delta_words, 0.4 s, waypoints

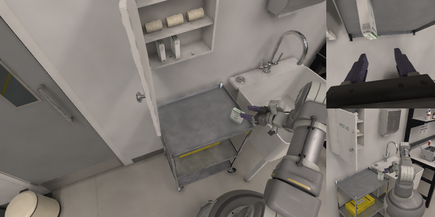R 358 829 575, -59 45 67, -75 0 -66, 60. Camera 997, -9 79 61, 99 12 0

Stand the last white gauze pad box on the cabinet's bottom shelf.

R right 60 down 77 near 26 ccw 3
